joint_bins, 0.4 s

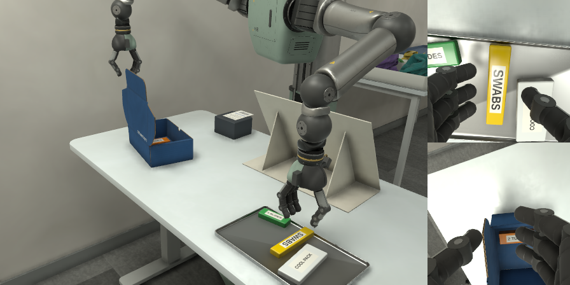R joints 115 24 -124 79 -71 27 -45, 622 -201 1016, 0 0 -100, -99 -13 0, 34, tips 0 -27 145, 23 25 146, 0 25 147, -23 25 147. L joints 99 94 -122 84 -68 2 12, 327 665 829, 0 0 -100, -37 93 0, 47, tips 0 33 145, 23 -31 146, 0 -31 146, -23 -31 146. Torso joints 748. Base. Camera 822 1363 1361, -32 -87 -38, -94 34 2

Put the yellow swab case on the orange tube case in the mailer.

128 128 128 129 128 128 128 68 128 128 128 128 128 128 128 128 128 128 128 128 110 116 113 120 160 138 134 95 128 128 128 128 128 128 128 128 128 128 128 128 128 128 128 128
